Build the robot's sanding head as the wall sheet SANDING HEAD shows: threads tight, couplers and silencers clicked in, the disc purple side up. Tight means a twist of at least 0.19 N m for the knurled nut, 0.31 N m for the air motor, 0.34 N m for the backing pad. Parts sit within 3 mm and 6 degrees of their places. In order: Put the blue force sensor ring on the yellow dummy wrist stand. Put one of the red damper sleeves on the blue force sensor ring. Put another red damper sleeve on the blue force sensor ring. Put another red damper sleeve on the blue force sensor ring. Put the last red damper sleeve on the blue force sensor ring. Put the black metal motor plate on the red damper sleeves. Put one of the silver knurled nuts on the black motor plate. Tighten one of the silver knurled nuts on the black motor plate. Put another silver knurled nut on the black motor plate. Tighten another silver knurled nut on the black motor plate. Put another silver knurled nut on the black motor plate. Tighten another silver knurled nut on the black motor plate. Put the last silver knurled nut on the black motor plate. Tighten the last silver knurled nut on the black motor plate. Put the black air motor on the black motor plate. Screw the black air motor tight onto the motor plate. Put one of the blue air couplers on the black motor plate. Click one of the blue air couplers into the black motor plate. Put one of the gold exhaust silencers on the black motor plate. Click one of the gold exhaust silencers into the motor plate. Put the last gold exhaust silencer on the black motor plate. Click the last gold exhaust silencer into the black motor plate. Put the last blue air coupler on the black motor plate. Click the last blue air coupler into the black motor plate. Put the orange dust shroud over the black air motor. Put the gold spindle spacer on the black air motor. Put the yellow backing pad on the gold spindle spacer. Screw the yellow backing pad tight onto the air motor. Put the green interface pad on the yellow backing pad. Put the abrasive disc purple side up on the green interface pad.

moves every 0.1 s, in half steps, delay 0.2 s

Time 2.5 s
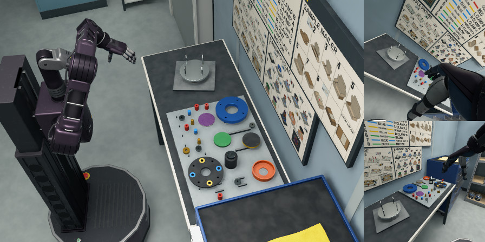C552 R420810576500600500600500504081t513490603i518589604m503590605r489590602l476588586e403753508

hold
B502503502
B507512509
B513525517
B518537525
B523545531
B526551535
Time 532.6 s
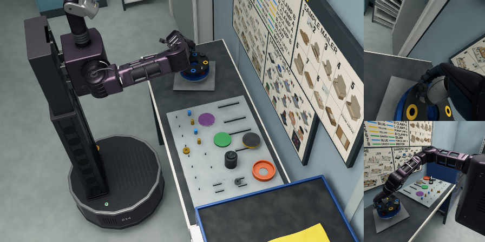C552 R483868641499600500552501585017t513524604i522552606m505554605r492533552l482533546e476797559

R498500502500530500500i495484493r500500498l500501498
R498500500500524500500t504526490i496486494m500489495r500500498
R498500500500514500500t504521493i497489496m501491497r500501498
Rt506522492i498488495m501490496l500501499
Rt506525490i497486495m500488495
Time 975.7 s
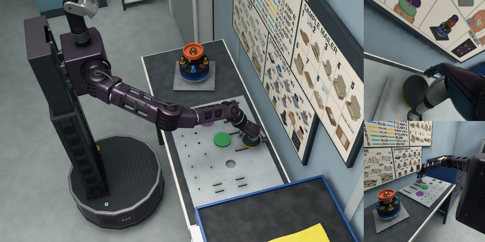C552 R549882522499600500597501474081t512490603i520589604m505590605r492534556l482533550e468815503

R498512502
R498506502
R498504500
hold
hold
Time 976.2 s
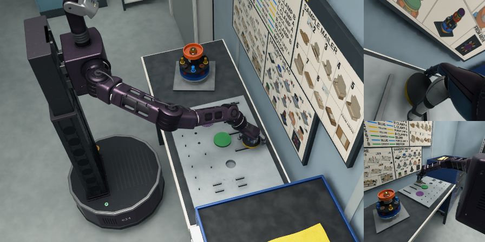C552 R549885522499600500597501474081t512490603i520589604m505590605r492534556l482533550e468816504

hold
Rt500504501i500492501m500495500
hold
Rt500507501i500493501m500495500
Rt500506500i500494500m500495500
Rt500502500i500499500m500495500
R498498502t500499500m500495500
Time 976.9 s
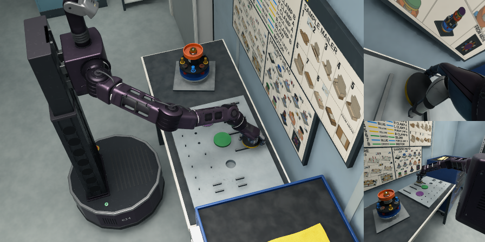C552 R549886522499600500597501474075t512495604i520581605m505584605r492534556l482533550e468817504

Rm500495500
Rt500503500i500498500m501500500
Rt500509501i500496500m500499500r500500499l501500499
Rt500514502i500494501m500497500r500500498l501500498
Rm500494500r500500497
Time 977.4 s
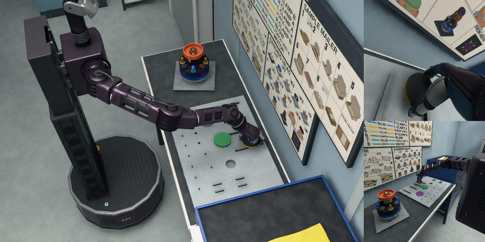C552 R549886522499600500597500474072t512495604i520580605m505580605r492534556l482533550e468817504

Rt501512501i499492501m500493500l501500498
Rr500500498l500500498
Rr500500498l500500498
Rr500500498l500500498
hold
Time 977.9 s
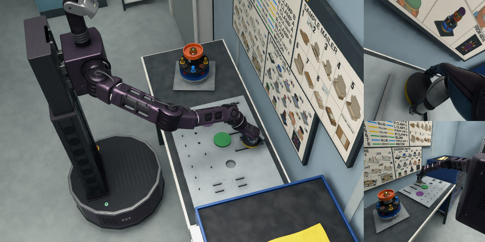C552 R549886522499600500597500474070t513497604i520580605m505579605r492533551l482533547e468817504

R498496502r500500498l500500498
R498494502
R498492502
R496488500t500512501r499501498l500501499
R496484500
R498482502
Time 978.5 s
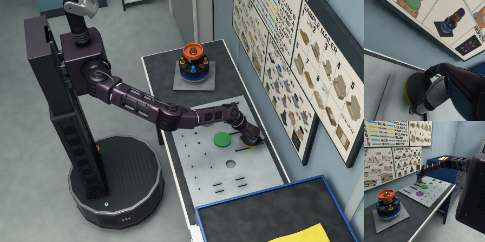C552 R549885522499600500597501474070t513497604i520580605m505579605r492534549l482533544e468816503

R498482504
R498484502
R498484500
R498486502
R498488502
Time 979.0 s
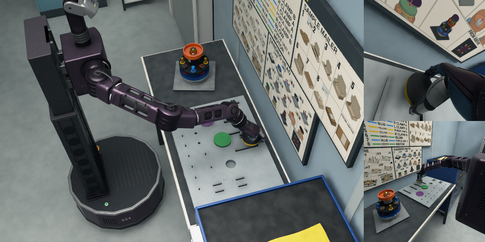C552 R549881522499600500597500474070t513497604i520580605m505579605r491534548l482534544e468814502

R498490502
hold
hold
hold
R496492504
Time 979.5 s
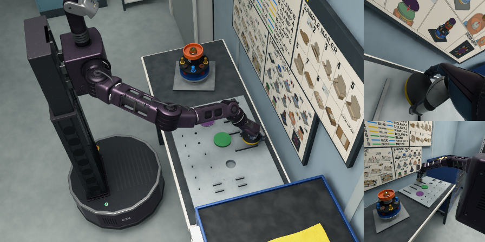C552 R549879522499600500597500474070t513497604i520580605m505579605r491534548l482534544e467813502

R493486507500498500500
R491474513500496500500
R488466519500492500500
R486456525500490498500
R482452529500488500500
R479454534500488500500
